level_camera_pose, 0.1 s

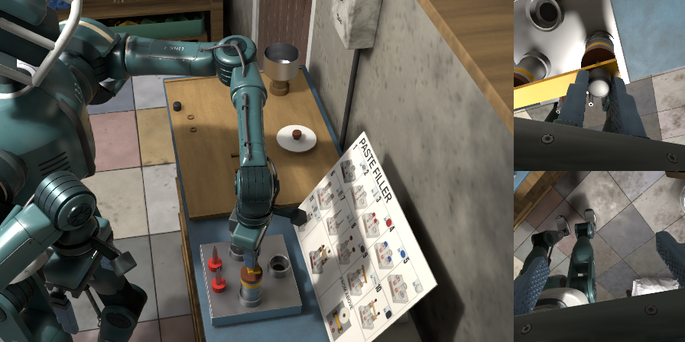R -227 838 567, 0 100 0, -30 0 -95, 110. L 24 1042 800, 1 100 1, -33 1 -94, 23. Base. Camera 1227, 2 71 71, 100 -3 0
R443709392500600500470500405110 L506761450501600501467501406023 B500500500

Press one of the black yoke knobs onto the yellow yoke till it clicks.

L506762450501600501467501406000
